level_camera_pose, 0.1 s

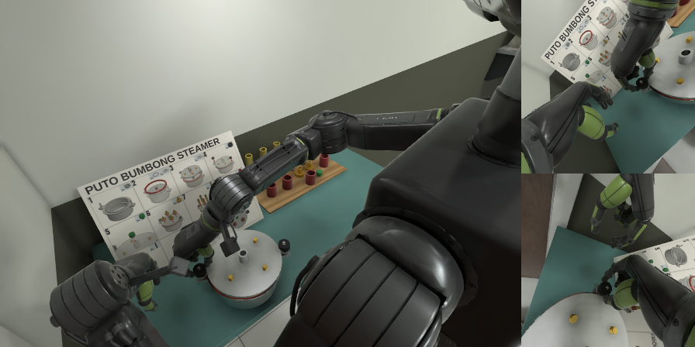R -175 541 341, 0 100 0, -98 0 -19, 9, tips 4 30 124, 23 64 126, 7 44 73, -10 41 66, -21 39 60. L -245 499 263, 0 100 0, 35 0 -94, 36, tips 15 -21 124, 24 -72 125, 7 -72 125, -10 -40 66, -21 -39 60. Base. Camera 1470, -4 62 78, 100 6 0
R456635335500600500402500481009t500500500i500500500m500500500r500500500l500500500 L439625316500600500535500406036t500500500i500500500m500500500r500500500l500500500 B500500500

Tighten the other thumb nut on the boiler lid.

R456635335500600500402500481000t508505499i496496499m500500499r500500499
